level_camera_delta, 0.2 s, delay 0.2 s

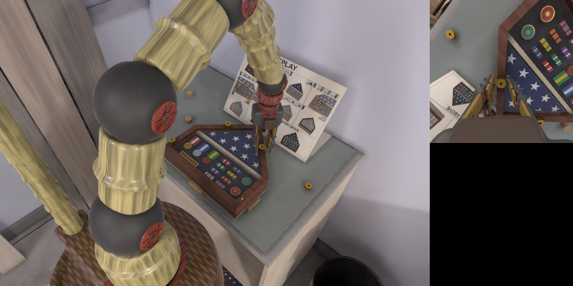R 163 805 719, 1 100 1, -100 1 -9, 33. Base. Camera 909, 0 74 67, 100 0 0

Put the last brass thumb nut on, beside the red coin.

R509478493500482500500 B500500500
